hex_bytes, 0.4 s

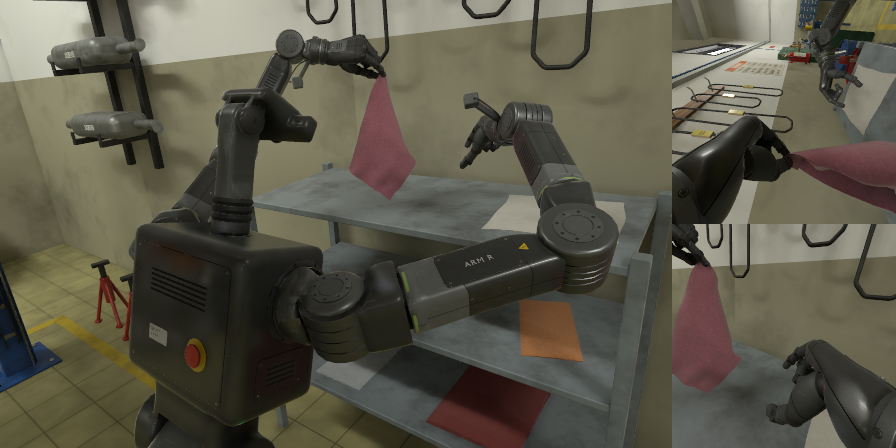R 278 234 1041, -40 73 55, 37 -42 83, 40, tips 15 9 124, 15 84 126, 6 44 74, -10 40 66, -21 39 59. L 100 54 1196, 71 57 41, -67 39 63, 0, tips 15 -43 124, 16 -58 126, 7 -45 63, -10 -43 56, -22 -42 51. Camera 1289, -3 34 94, 100 9 0

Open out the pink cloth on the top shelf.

80080080080080080096D80080080080080080080080080080080080080080080087B7C37E19C0843AF6FFF800800800800800800800800800800800800800800800
